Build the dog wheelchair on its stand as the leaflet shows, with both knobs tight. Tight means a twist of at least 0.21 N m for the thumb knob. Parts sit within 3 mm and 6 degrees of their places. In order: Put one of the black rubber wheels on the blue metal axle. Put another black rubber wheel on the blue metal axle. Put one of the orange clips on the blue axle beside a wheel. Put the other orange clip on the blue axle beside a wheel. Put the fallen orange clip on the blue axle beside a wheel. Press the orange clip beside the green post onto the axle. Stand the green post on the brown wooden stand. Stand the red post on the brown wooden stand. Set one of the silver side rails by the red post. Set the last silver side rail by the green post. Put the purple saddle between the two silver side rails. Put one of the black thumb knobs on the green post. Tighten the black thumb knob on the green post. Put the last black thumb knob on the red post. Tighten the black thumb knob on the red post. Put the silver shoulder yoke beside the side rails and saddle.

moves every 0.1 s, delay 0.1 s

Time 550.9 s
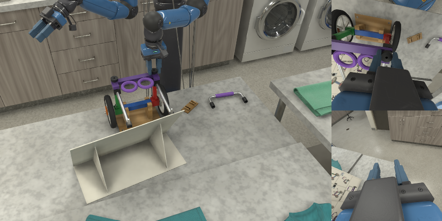C542 R376664531439543433426500567040e459677623 L492704530500600500596500529029e538661593

L500499501500509500500
L500499501500509500500
L500499501500510500500
L500499501500510500500
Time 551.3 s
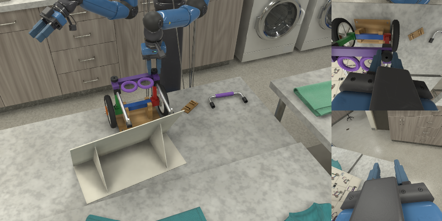C542 R376664531439543433426500567040e459677623 L492704530500600500599500516029e538661594

L500499501500509500500
L500499501500509500500
L500499501500510500500
L501499501500510500500
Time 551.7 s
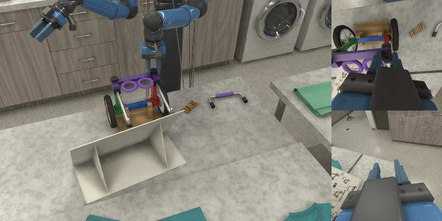C542 R376664531439543433426500567040e459677623 L492704530500600500600500502029e538661594

L501499500500510500500
L501499500500510500500
L500499501500509500500
L500499501500509500500
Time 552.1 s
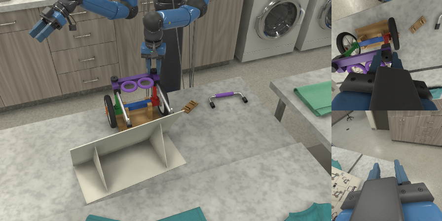C542 R376664531439543433426500567040e459677623 L492704530500600500599500488029e538661594

L501499500500509500500
L501499500500507500500
L500499500500505500500
L500499500500504500500
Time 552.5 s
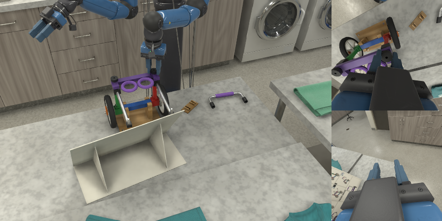C542 R376664531439543433426500567040e459677623 L492704530500600500597500477029e538661594

L500499500500504500500
L500499500500504500500
L500499501500504500500
hold
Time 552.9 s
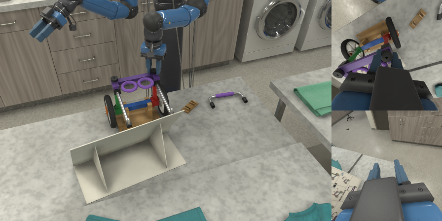C542 R376664531439543433426500567040e459677623 L492704530499600500596501472029e538661593

hold
L500499500500500500505
L500499500500499500514
L500499500500499500510
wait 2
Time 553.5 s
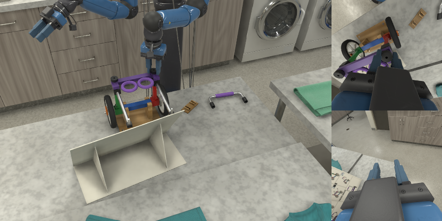C542 R376664531439543433426500567040e459677623 L492704530499600500596501472031e538661593

L501500501500498500500
L501500501500492500500
L500500500500484500500
L500500500500475500500
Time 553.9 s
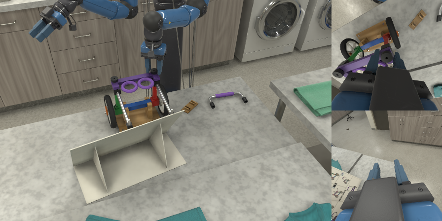C542 R376664531439543433426500567040e459677623 L492704530500600500597500477039e538661594

L500500500500467500500
L500500500500462499500
L500499500500460499500
L500499500500460500500
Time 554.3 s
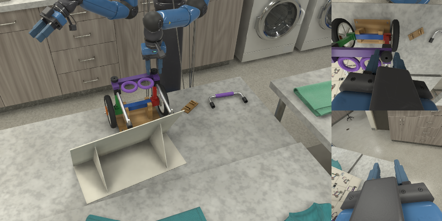C542 R376664531439543433426500567040e459677623 L492704530500600500597500525039e538661593

L500499500500460500500
L500500501500459500500
L500500501500459500500
L500500500500460500500
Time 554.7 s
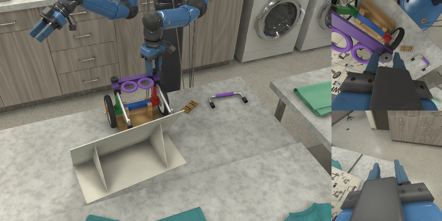C542 R376664531439543433426500567040e459677623 L492704530500600500564500577039e538661593

L500499500500460500500
L500499500500461500500
L500499500500464500500
L500500500500472500500
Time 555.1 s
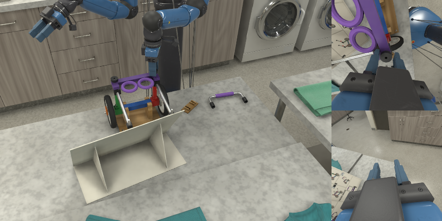C542 R376664531439543433426500567040e459677623 L492704530500600500508500600039e538661593

L500500500500480500500
L501500501500489500500
hold
L500500500
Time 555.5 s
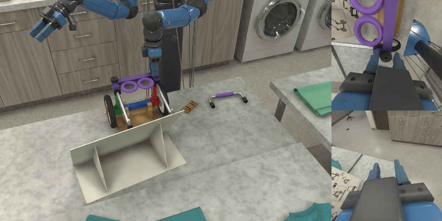C542 R376664531439543433426500567040e459677623 L492704530500600500476500597039e538661593

L500499500500500500495
L500499500
hold
hold
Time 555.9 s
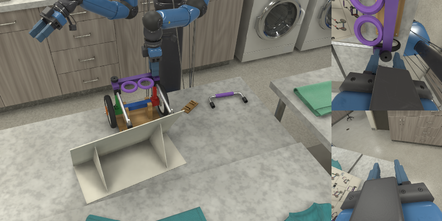C542 R376664531439543433426500567040e459677623 L492704530500600500475500597034e538661593

L500500500500500500495
hold
L500500500500500500495
hold
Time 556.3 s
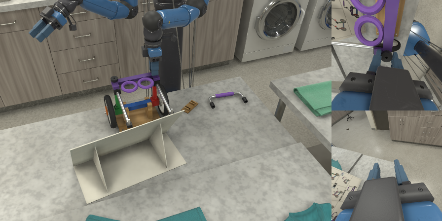C542 R376664531439542433426500567040e459677623 L492704530500600500475500597029e538661593

L500500500500500500495
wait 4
L500501501
hold
hold
L500501500
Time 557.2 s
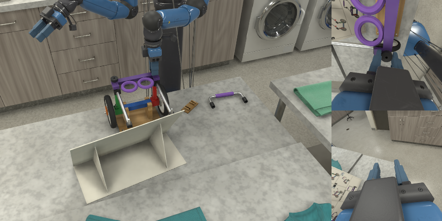C542 R376664531439542433426500567040e459677623 L492704530500600500475500597029e538661593

hold
L500501500500500500490
hold
L500501500500501500500
L500501500500503500500
L500501500500506500500
L500501500500508500500
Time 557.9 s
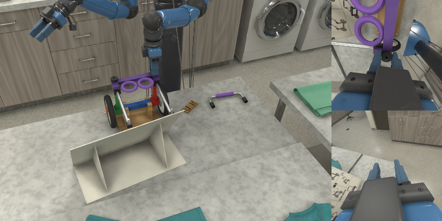C542 R376664531439542433426500567040e459677623 L492704530500600500477500597029e538661593

L500501500500508500500
L500501500500506500500
L500501500500504500500
L500501500500503500500
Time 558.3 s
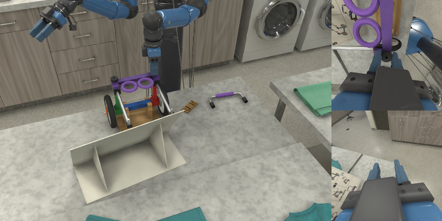C542 R376664531439542433426500567040e459677623 L492704530500600500486500599029e538661593

L500501500500503500500
L500501500500504500500
hold
L500501500500503500500
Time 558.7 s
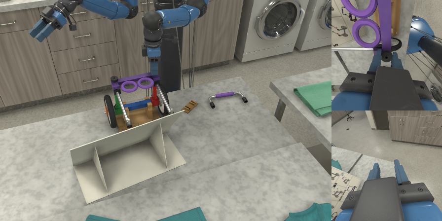C542 R376664531439542433426500567040e459677623 L492704530500600500489500599029e538661593

L500501500500504500500
L500501500500504500500
L500501500500503500500
L500501500500503500500
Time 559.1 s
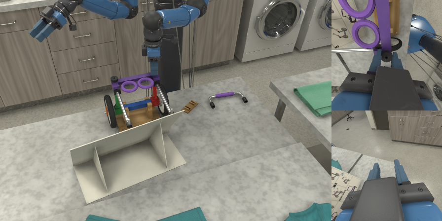C542 R376664531439542433426500567040e459677623 L492704530500600500493500600029e538661593

L500501500500504500500
L500501500500506500500
L500501500500507500500
L500501500500507500500
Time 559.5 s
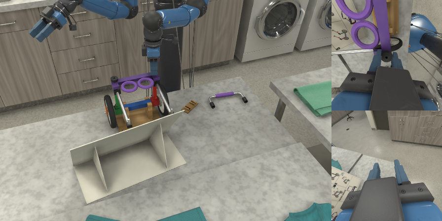C542 R376664531439542433426500567040e459677623 L492704530500600500498500600029e538661593

L500501500500508500500
L500501500500508500500
L500502500500508500500
L500502500500508500500
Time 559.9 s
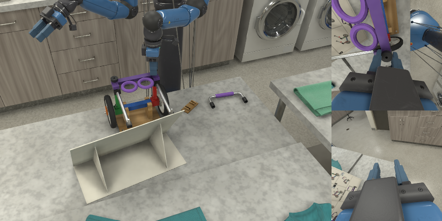C542 R376664531439542433426500567040e459677623 L492704530500600500507500600029e538661593

L500502501500508500500
L500502501500508500500
L500502500500508500500
L500502500500508500500
